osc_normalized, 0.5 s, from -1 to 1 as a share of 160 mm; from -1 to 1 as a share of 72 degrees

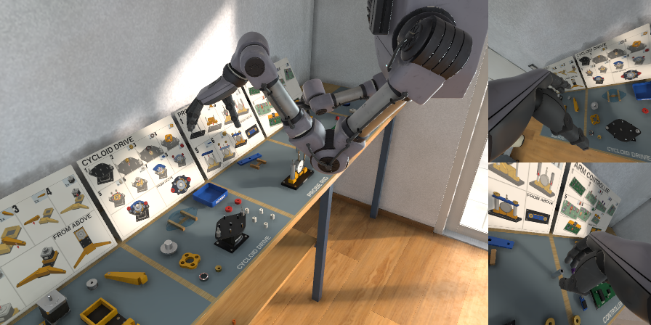R 274 -508 152, 1 1 -100, 33 -94 -1, 30, tips 15 24 124, 23 70 125, 5 69 125, -11 40 66, -27 38 60. L 510 96 453, 0 0 -100, -100 0 0, 96, tips 15 12 123, 26 -105 124, 5 -106 125, -16 -106 122, -40 -102 103. Base. Camera 321 1029 911, 11 -85 -52, -99 -10 -3

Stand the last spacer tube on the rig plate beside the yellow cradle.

[-0.025, -0.230, -0.329, 0.002, 0.002, -0.161, 0.38, 0.000, 0.000, 0.000, 0.000, 0.000, 0.000, 0.000, 0.000, 0.000, 0.000, 0.000, 0.000, 0.000, 0.000, 0.000, 0.000, 0.000, 0.000, 0.000, 0.000, 0.000, -1.00, 0.000, 0.000, 0.000, 0.000, 0.000, 0.000, 0.000, 0.000, 0.000, 0.000, 0.000, 0.000, 0.000, 0.000, 0.000, 0.000, 0.000, 0.000]
